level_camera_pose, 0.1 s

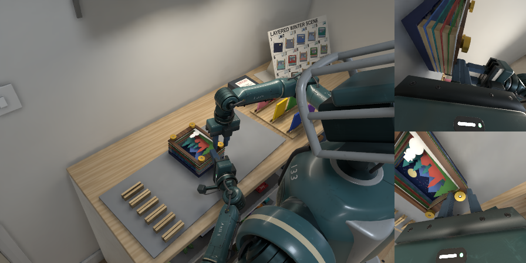R 109 795 771, 0 100 0, 93 0 38, 32. L 81 800 728, -28 5 96, -1 -100 5, 0. Base. Camera 1694, 2 69 72, 100 -3 0
R527699443500600500593500538032 L520700432472505596499400505000 B500500500

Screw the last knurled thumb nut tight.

R527699443499600500566500575032 L520702432472507596498400507001
